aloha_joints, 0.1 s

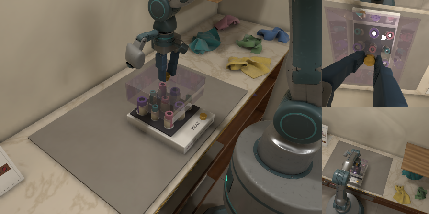R joints 16 12 115 0 53 14, 461 -124 222, 0 -1 -100, 50 87 0, 28. Torso joints 151. Camera 239 601 727, 23 -73 -65, -95 -31 1
[0.278, 0.205, 2.013, -0.007, 0.917, 0.245, 0.31, 0.151]

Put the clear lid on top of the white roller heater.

[0.281, 0.246, 2.048, -0.004, 0.843, 0.241, 0.02, 0.151]
